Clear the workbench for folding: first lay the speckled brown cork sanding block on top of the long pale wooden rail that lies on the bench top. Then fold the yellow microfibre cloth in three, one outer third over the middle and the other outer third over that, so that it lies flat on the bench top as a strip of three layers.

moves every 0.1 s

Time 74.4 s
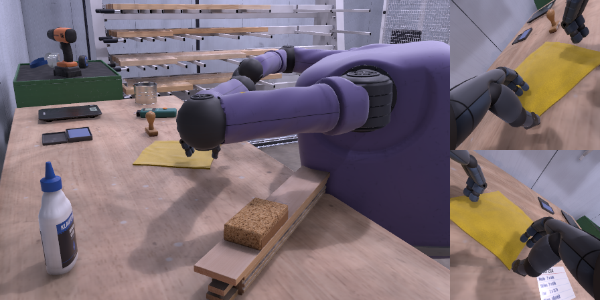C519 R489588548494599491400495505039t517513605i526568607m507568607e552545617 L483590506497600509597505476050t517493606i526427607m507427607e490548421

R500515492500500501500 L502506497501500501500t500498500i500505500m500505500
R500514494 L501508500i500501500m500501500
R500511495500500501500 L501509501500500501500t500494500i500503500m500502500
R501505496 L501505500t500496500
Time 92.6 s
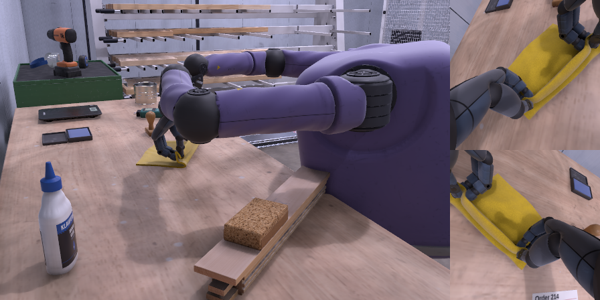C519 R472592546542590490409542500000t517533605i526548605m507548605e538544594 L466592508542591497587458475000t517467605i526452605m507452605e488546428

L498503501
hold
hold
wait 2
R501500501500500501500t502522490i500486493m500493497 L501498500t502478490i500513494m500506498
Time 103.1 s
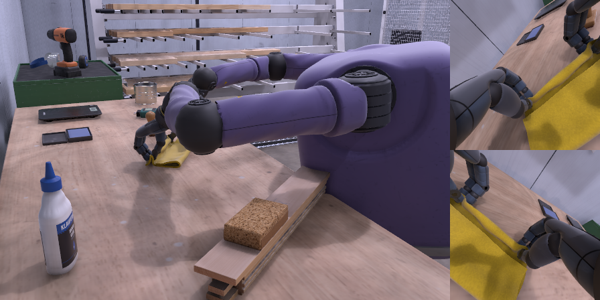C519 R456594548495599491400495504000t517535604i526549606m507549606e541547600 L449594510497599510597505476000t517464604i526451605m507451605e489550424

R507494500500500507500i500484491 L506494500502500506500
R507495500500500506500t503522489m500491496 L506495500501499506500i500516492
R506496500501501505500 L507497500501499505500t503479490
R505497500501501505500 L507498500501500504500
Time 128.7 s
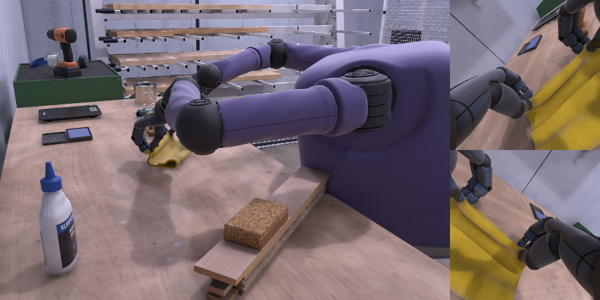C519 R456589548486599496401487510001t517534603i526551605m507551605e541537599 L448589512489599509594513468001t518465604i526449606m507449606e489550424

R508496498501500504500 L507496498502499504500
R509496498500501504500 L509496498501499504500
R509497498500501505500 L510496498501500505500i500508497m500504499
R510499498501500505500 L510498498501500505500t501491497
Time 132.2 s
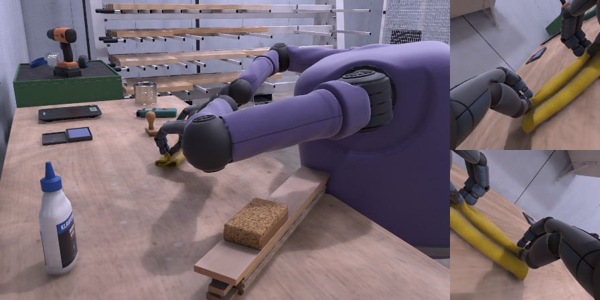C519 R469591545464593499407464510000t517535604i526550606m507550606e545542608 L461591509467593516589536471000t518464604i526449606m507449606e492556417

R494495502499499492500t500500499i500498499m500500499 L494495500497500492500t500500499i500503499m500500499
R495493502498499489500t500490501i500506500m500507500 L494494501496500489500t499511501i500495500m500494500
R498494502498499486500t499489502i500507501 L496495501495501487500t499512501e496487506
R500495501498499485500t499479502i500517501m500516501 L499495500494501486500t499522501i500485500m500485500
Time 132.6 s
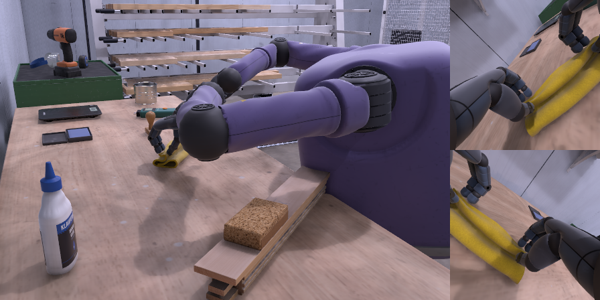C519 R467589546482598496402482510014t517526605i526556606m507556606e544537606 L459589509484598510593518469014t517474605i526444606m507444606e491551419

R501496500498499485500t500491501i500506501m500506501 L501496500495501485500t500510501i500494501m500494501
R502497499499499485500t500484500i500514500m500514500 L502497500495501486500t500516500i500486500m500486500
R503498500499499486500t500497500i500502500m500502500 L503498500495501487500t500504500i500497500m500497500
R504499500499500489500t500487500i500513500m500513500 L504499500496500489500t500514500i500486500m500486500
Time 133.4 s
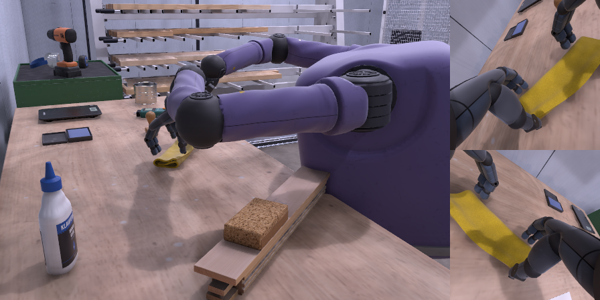C519 R470589545512599493401512508063t517501606i526580607m507580607e542533600 L461589508513599501594488467064t517500606i526420607m507420607e489547424

R502498500500500500500
Ri500501500m500501500
hold
Rt500503499i500496500m500496500 Lt500498500
R501499501500500501500t500505500i500494500m500497500 L502498500501500501500t500492501i500505500m500503500
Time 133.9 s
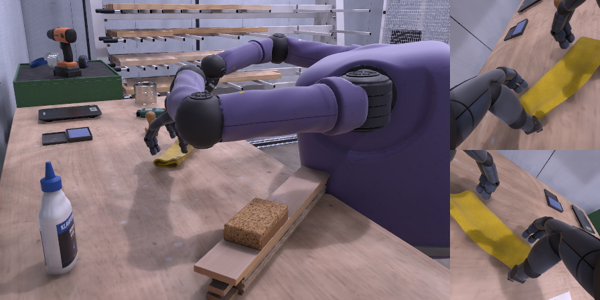C519 R470589545511599493401512508064t517501606i526580606m507580606e542533601 L461589508513599501594488467067t517501605i526418607m507418607e489547424

R501498501501500503500t500503500i500495500m500495500 L502498499501500503500t500495500m500505500
R501498501501500504500t500505500i500495500m500495500 L501498499501500504500t500495500
R501499502500500505500t500510500i500495500m500495500 L501499499502500504500t500492500i500510500m500510500
R502500502500500504500i500495500m500495500 L502499499502500504500t500496500i500504500m500502500
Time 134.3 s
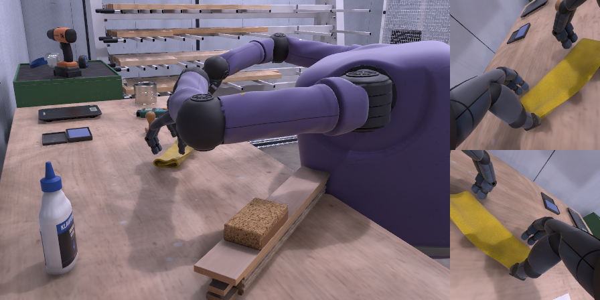C519 R469589546506600494401506508054t517506606i526575606m507575606e543533602 L461589508508600503594493467054t517494606i526424607m507424607e489548422

R502500501501500504500t500508500i500490500m500490500 L502499499501500504500t501489500i500508499m500504500
R501502501501500504500t500501500i500497500m500498500 L501502500501500504500t500493500i500505500m500505500
R501505500500500503500t501510499i500491499m500495500 L501505500501500503500t500492500
R501507500t500503500i500495500m500495500 L501506500501500502500t500497500i500505500m500505500
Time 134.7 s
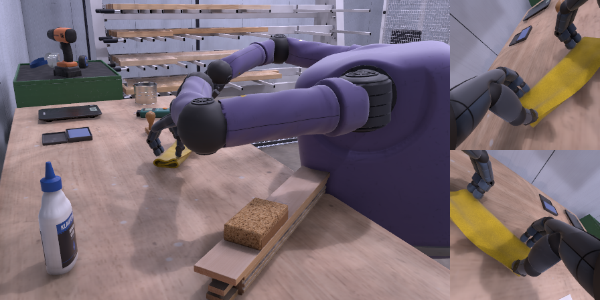C519 R469591546501600495400501508037t517515606i526567606m507567606e543534603 L461590507502600505594499467037t517485606i526432607m507432607e490549421

R501507500t500503500i500495500m500495500 L501506499t500497500i500505500m500505500
R502506500t500503500i500497500m500498500 L502506500t500496499i500505499m500503499
R502504499t501515497i500491498m500495499 L502505501t501484496i500511497m500506498
R501502500t502524493i500485495m500492498 L501503501t502476493i500517495m500509498
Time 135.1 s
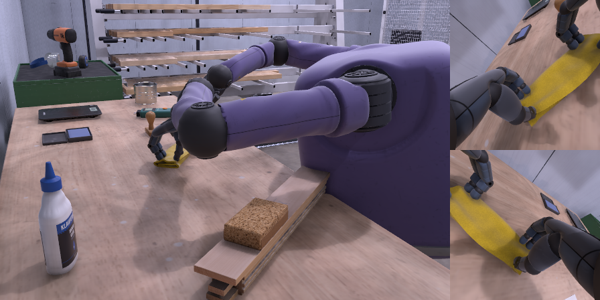C519 R469593546501600495400501508022t517524605i526561606m507561606e543536603 L461593507502600505594500467021t517476604i526439605m507439605e490551420

R501500500t501518495i500487496 Lt501482495i500513496m500507499
Rt500506499i500492499m500497500 Lt500494499i500507499
Rt499498501i500497500 Lt499504502i500502500
Rt499496502i500498501 Lt499506503i500500501m500498502
Rt499496502m500501501 Lt499506503i500500501
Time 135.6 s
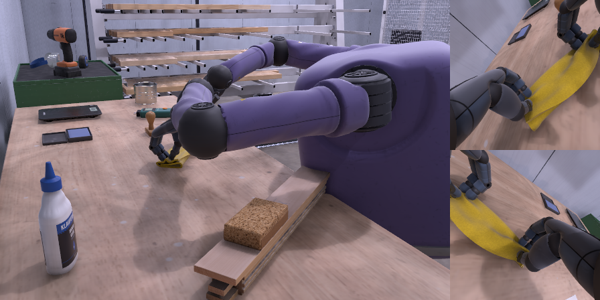C519 R469594546501600495400501508009t518531603i526556605m507556605e543536603 L461594507502600505594500467006t518467603i526446604m507446604e490551420

Rt499496502i500499501 L502499500t499505502i500500501
R502500500
L501500500t500503501
R501500501i500499500 Li500500501
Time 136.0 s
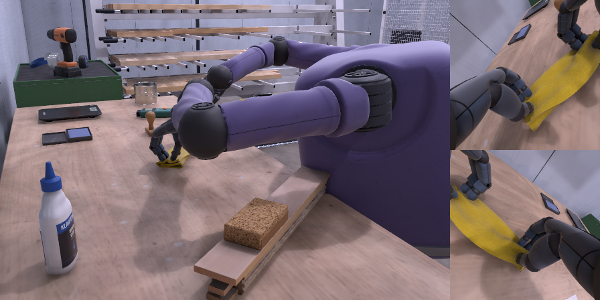C519 R469594546501600495400501508013t517527605i526556606m507556606e543536603 L461594507502600505594500467010t517471604i526445606m507445606e490551420

Rt500499500 L501500501t500503501m500499501
hold
R501500500 L502500500
hold
Ri500500501 L501500500
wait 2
Rt500499500
Rt500497500i500502500m500503500 Lt500504500i500497500m500497500
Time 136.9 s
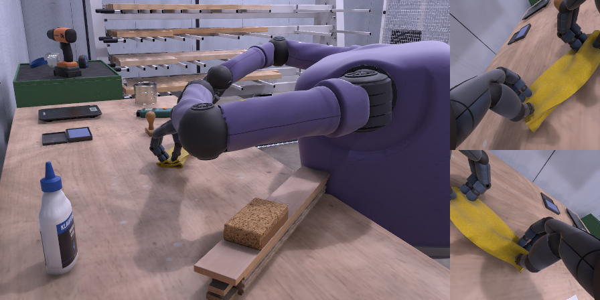C519 R469594546501600495400501508015t517525605i526556606m507556606e543536603 L461594507502600505594500467012t517472605i526445606m507445606e490551420

Rt500493500i500506500m500506500 Lt500509500i500493500m500493500
Rt500491500i500508500m500508500 Lt500512500i500491500m500491500
Rt500491500i500508500m500508500 Lt500512501i500492501m500492501
Rt500493500i500506500m500506500 Lt500510501i500494500m500494500
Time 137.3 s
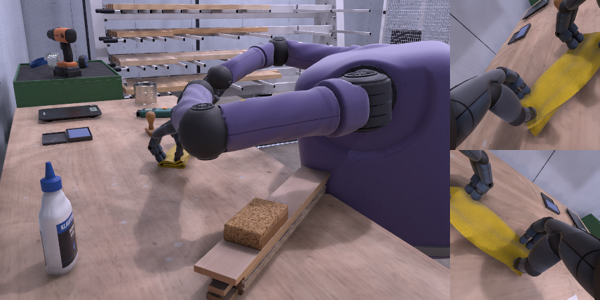C519 R469594546501600495400501508031t517517605i526564606m507564606e543536603 L461594507502600505594500467031t517482605i526436607m507436607e490551420

Rt500495500i500505500m500505500 Lt500508501i500498500m500498500
Rt500496501
Rt500495501i500504501m500504501 Lt499506500i500499500m500499500
Rt500498501i500504501m500504501 Lt499505500
Rt500499500i500505501m500505501 Lt499507499i500497500m500497500
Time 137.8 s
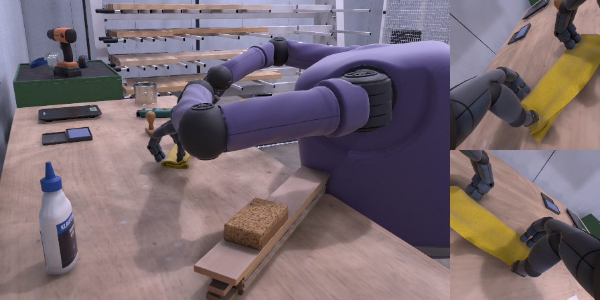C519 R469594546501600495400501508042t517511606i526568607m507568607e543536603 L461594508502600505594500467038t517488606i526434606m507434606e490551421

Ri500504500m500504500 Li500497500m500497500
R502498501
hold
L501498500t499501500
R501499500t500504500i500498500m500499500
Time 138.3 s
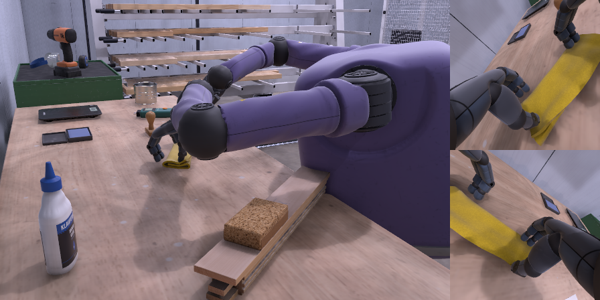C519 R469594546501600495400501508045t517511606i526572607m507572607e543536603 L461594508502600505594500467045t517492605i526431606m507431606e490551421

Rt500508499i500494499m500497499 Lt499499501
Rt501513498i500491498m500495499
Ri500491498m500495499 Lt499498501
Rt500504499i500495499m500497500
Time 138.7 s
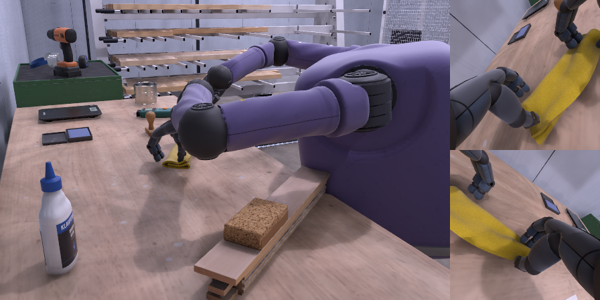C519 R469594546501600495400501508027t518523604i526565605m507565605e543536603 L461594508502600505594500467044t517491606i526431606m507431606e490551421

Rt500500501i500497501 Lt499498500
Rt499498501i500499501m500500501 Lt499498500
Rt499498501 Lt499497500
R502496500i500499500 L502496501
R502493500m500499500 L502493501
R502491500 L501491500t499498499
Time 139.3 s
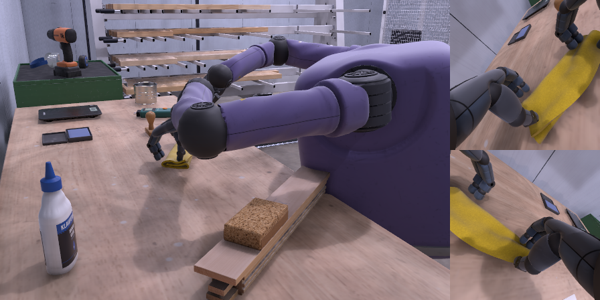C519 R470593546501600495400501508028t517521605i526564606m507564606e543535603 L461593508502600505594500467041t516488606i526431606m507431606e490551421

R501489499t500499500 L501489499t500503499i500497500m500497500
R501487500t500496500i500502500m500502500 L502486500
R501486500t500493500i500504500m500504500 L502485501t501507500i500494500m500494500
R500486500t500486500i500511500m500511500 L501486501
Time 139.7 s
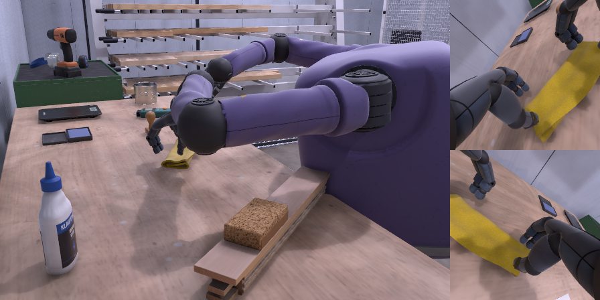C519 R470588546501600495400501508033t517518605i526566606m507566606e543533603 L462588508502600505594500467047t516491605i526428606m507428606e490549421

R500488500 L500488500
R501493500 L501493499
hold
hold
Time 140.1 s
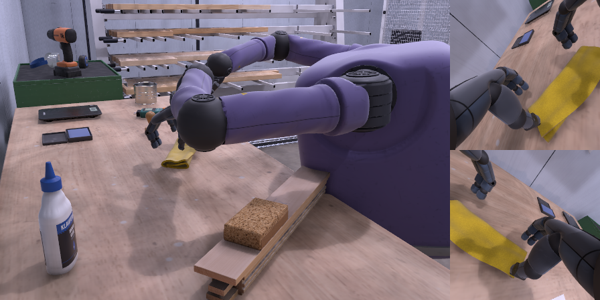C519 R469585546501600495400501508052t517507605i526575606m507575606e543531603 L461585507502600505594500467054t517494605i526425606m507425606e490547421

hold
R504490502502501501500t500496500i500504500m500504500 L503492499499500501500t500504500i500497500m500497500
R508482503503501501500t500495500i500505500m500505500 L504485496498500501500t500505500i500495500m500495500
R511477504503501500500t500491500i500508500m500508500 L504480494497500501500t500507500i500493500m500493500
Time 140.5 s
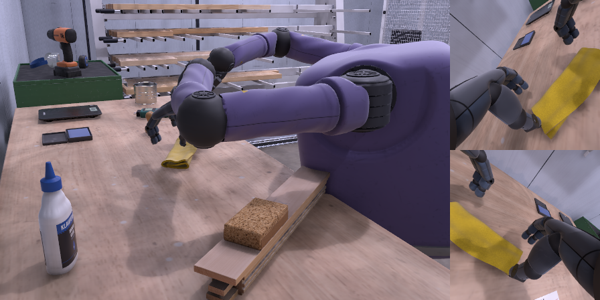C519 R470581546500600497400500509059t517503605i526578606m507578606e544529603 L462582506501600504594500467059t517497606i526423606m507423606e490546420

R512476507503502500500t500495500i500504500m500504500 L504478493497501501500i500495500m500495500
R513474510502502500500t500492500i500507500m500507500 L504476491497501501500t500507500i500493500m500493500
R514473511501502500500t500496500 L504475489
R516474512501503500500t500494499i500507500m500507500 L504475487499501500500t500506499i500494500m500494500e504487491
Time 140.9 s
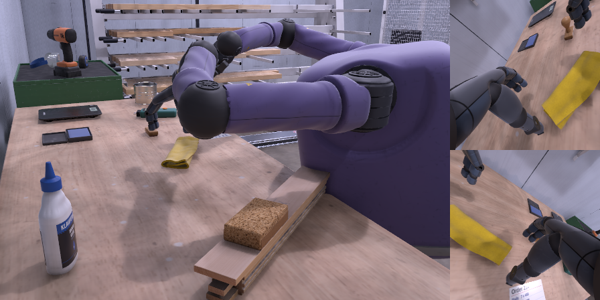C519 R476569551500600500401499513076t516494606i526586606m507586606e548522607 L463571502500600500594500466075t517505606i526414606m507414606e491541418

R518474512500503500500t500496499i500506500m500506500 L503475486t500505499i500495500m500495500
R519475513500503500500t500496499 L503475485500501500500i500495500m500495500
R519478515500503500500t500497499i500503500m500503500 L503477484500501500500t500503499i500496500m500496500
R520481516500503500500 L502479483500501500500
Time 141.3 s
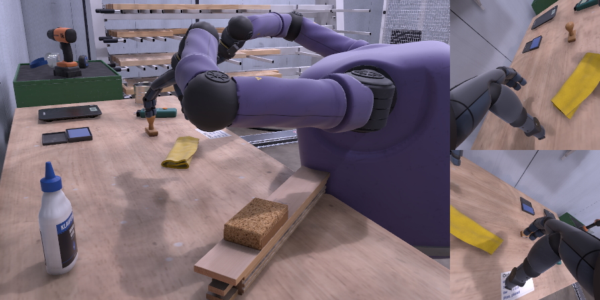C519 R484559557499600500402499518083t516490604i526591606m507591606e555516612 L464561495500600500594500465083t517510604i526409607m507409607e493537413

R519484516500502500500 L502480484500501500500t500501500
R518486515500502499500 L502483485500501500500t500501500
R515489512500502499500 L502486488500501500500
R509494507 L501492493
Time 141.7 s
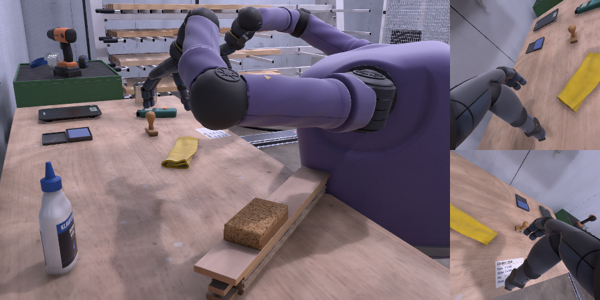C519 R490555563500600500402500520083t516489604i526591606m507591606e562514618 L465555489500600500593500463083t516511604i526408607m507408607e496535408

L501497498
hold
hold
hold
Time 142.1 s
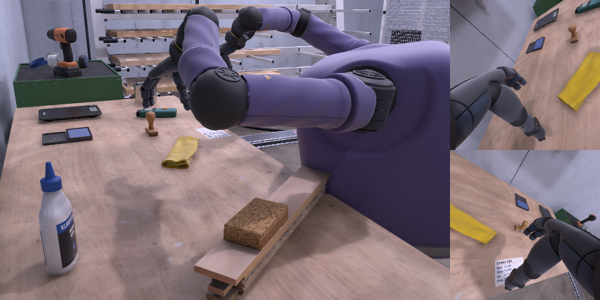C519 R491554563500600500402500520083t516489604i526591606m507591606e562514618 L464555488500600500593500463083t516511604i526408607m507408607e497535408

hold
hold
hold
hold
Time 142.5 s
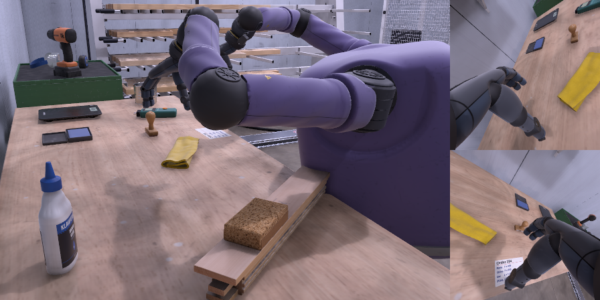C519 R491554563500600500402500521083t516489604i526591606m507591606e562514618 L465555488500600500593500463083t516511604i526408607m507408607e497535408

hold
